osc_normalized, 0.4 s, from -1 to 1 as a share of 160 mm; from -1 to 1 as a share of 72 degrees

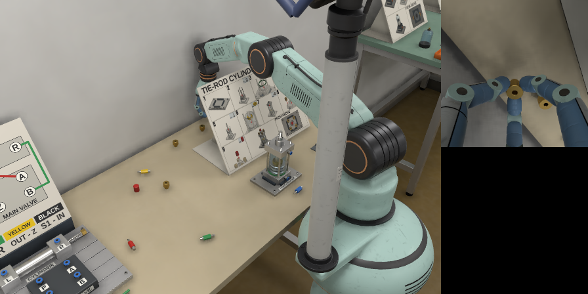R 690 -33 42, 0 0 -100, -60 80 0, 14, tips 0 -15 147, 13 8 147, -14 8 146. Base. Camera -421 741 916, 64 -47 -61, -60 -80 0

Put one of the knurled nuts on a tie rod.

[-0.084, 0.003, 0.519, 0.003, 0.001, -0.185, 1.00, 0.000, 0.006, -0.001, -0.007, -0.003, 0.001, 0.000, 0.000, 0.000, 0.000, 0.000, 0.000]
